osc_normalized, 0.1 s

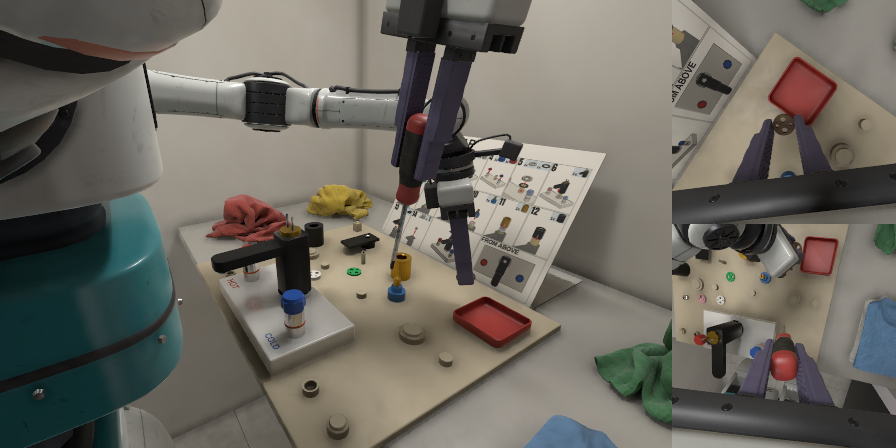R 395 -111 302, 0 21 -98, 0 -98 -21, 29. L 574 -63 86, 13 -16 -98, -73 -68 1, 30. Base. Camera 117 -397 382, 49 79 -36, 85 -53 -2

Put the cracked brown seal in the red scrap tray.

[0.000, 0.000, 0.000, 0.000, 0.000, 0.000, 1.00, -0.001, -0.085, -0.029, -0.018, -0.021, -0.031, 0.61, 0.000, 0.000, 0.000]
